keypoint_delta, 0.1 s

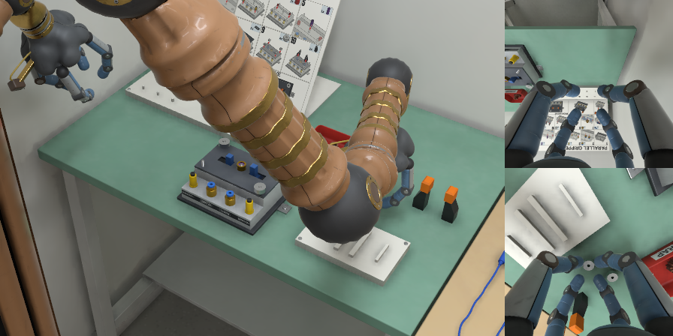R 245 1061 1124, 0 100 0, 41 0 91, 33, tips 0 -27 178, 27 0 178, 0 26 178, -26 0 178. L -332 880 1279, 26 88 39, -94 33 -12, 50, tips 0 35 179, 35 0 179, 0 -35 179, -34 0 179. Base. Camera 1102, 0 66 75, 100 0 0

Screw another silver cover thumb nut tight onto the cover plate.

R500508499503500507497500495t500504499i494500498m500494498r506500498 L500500500505499500496501499t500500499i500500500m500500500r500500500 B500500500
